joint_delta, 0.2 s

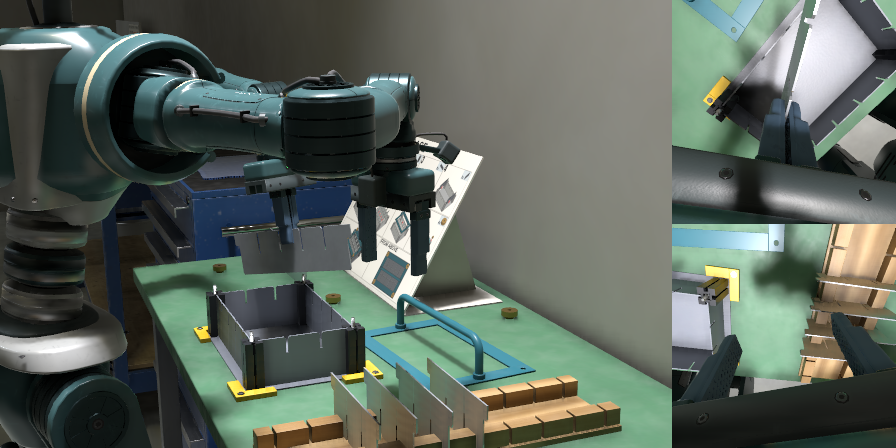R joints 79 92 -78 132 -90 90 40, 303 -360 201, 0 0 -100, 2 -100 0, 84. L joints 88 10 -94 107 -94 75 18, 340 -78 175, 0 -20 -98, -98 -17 4, 2. Torso joints 482. Base. Camera -496 -1247 529, 61 76 -23, 78 -63 -3

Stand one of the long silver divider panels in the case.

L506454487472503520432498 B500500500
